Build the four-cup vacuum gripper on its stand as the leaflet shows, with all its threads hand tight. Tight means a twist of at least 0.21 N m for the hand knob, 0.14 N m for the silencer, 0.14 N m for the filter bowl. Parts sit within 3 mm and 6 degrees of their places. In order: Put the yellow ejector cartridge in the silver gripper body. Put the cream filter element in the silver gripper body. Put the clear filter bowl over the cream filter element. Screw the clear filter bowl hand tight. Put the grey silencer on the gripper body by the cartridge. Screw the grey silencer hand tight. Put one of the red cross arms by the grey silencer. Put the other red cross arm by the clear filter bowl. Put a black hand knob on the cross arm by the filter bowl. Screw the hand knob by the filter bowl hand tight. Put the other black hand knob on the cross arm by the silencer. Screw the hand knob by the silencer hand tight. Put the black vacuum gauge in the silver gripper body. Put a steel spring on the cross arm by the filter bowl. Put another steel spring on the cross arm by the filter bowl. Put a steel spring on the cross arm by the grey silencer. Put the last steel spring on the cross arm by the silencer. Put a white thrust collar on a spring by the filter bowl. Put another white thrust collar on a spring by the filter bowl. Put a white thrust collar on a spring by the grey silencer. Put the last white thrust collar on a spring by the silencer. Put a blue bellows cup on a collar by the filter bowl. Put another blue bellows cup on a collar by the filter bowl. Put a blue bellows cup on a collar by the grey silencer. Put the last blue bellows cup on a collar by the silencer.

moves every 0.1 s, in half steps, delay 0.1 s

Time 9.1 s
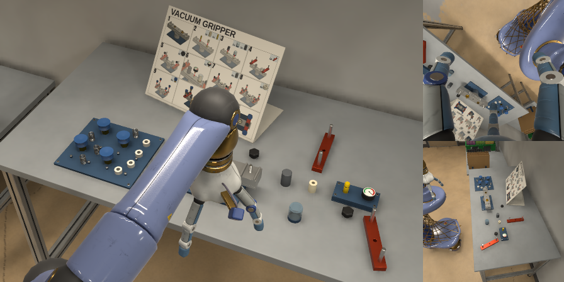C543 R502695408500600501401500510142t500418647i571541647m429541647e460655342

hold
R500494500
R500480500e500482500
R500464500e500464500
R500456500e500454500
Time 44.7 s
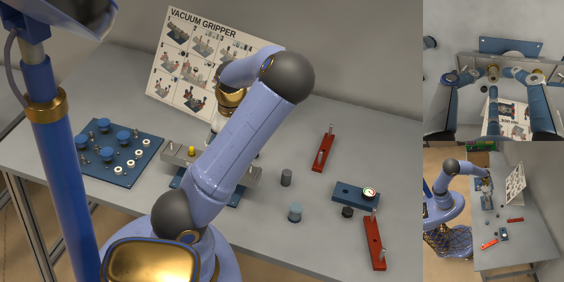C543 R514752510501600502430499572037t500473647i523514646m477513647e534643444

hold
hold
R502500499
R505496496
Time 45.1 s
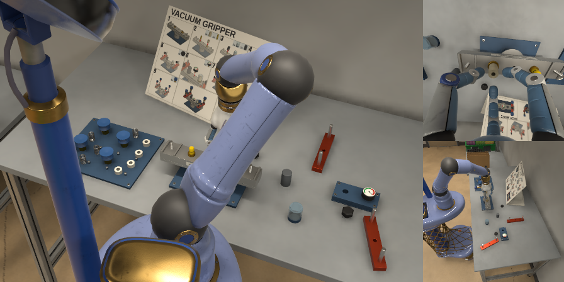C543 R514749510501600502430499572037t500473647i523514646m477513647e533642442

R508492493t500499500i501500500m499501500
R517486488
R528482483t500498500i502501500m498501500
R545486476m498501500
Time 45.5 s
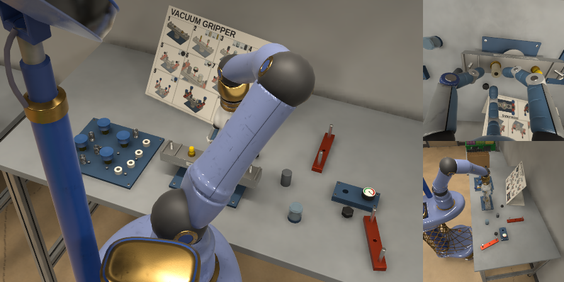C543 R516747509501600502430499572038t500472647i524514646m477514647e534642439

R558492470t500498500i502502500m497501500
R567500465498500501500t500498500i502501500
R574504461t500497500i502501500m498501500
R576508460t500497500i502501500m498501500
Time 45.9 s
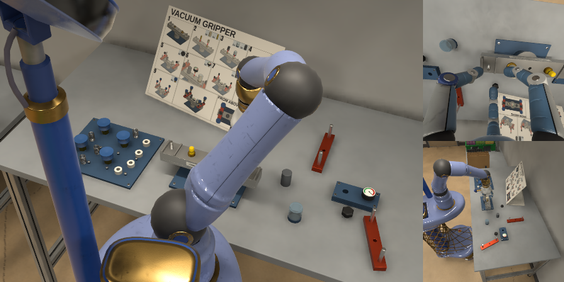C543 R527745503500600502430499572043t500470647i526515646m474515647e536641431

R574510461i502501500m498501500
R570516462t500498500i503502500m497502500
R569522460498500499500t500498500e517512474
R563536460t500497500i503502500m497502500e519516480
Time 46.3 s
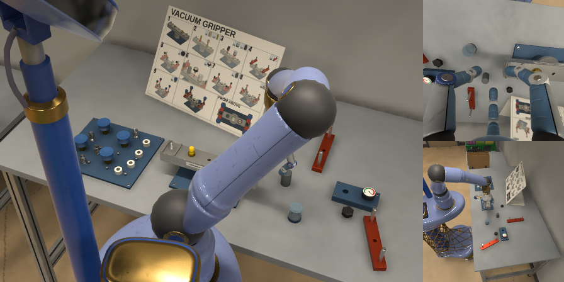C543 R543748495500600502430499572049t500467647i528516646m472516647e541644422

R554548463e524522484
R543556468e527526494
R533558478
R521552485
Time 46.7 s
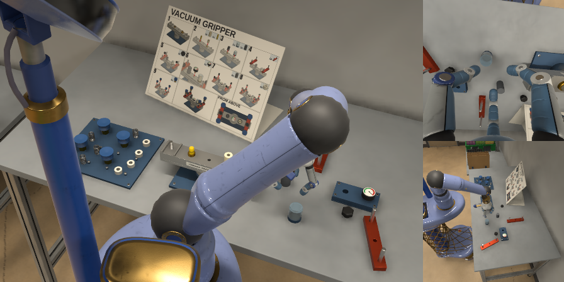C543 R555757487500600501430500572055t500464647i531518647m469518647e546649418

R514542492
R507528496
R503516497498500501500
R499508498
